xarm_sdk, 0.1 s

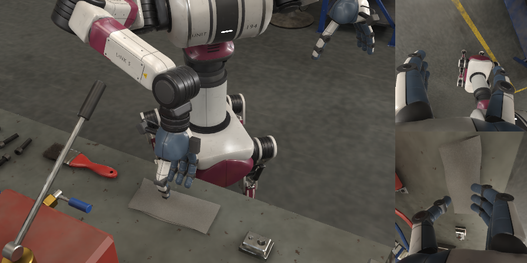R 702 -293 68, 13 -12 -98, -71 69 -18, 39, tips 0 -29 145, 23 27 147, 0 27 147, -23 27 147. L 488 236 202, 0 0 -100, 0 -100 0, 126, tips 0 76 145, 23 -74 147, 0 -74 147, -23 -74 147. Camera 1348 -418 727, -76 22 -62, 29 96 -2
right.set_servo_cartesian([702.0, -293.1, 67.9, -169.7, 0.0, -134.2])
right.set_gripper_position(261)
right.move_thumb(0.0, -29.0, 144.9)
right.move_index(23.0, 27.2, 146.6)
right.move_middle(0.0, 27.4, 146.6)
right.move_ring(-23.0, 26.7, 146.8)
left.set_servo_cartesian([487.6, 235.8, 201.8, 180.0, -0.1, 0.0])
left.set_gripper_position(850)
left.move_thumb(0.0, 75.7, 144.9)
left.move_index(23.0, -74.1, 146.5)
left.move_middle(0.0, -74.1, 146.5)
left.move_ring(-23.0, -74.1, 146.5)

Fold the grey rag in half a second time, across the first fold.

right.set_servo_cartesian([704.8, -294.8, 47.8, -175.1, -0.1, -133.2])
right.set_gripper_position(260)
right.move_thumb(0.0, -29.4, 144.2)
right.move_index(23.0, 26.7, 146.0)
right.move_middle(0.0, 27.0, 146.5)
right.move_ring(-23.0, 27.3, 146.0)
left.set_servo_cartesian([488.0, 235.6, 201.5, 180.0, -0.1, 0.0])
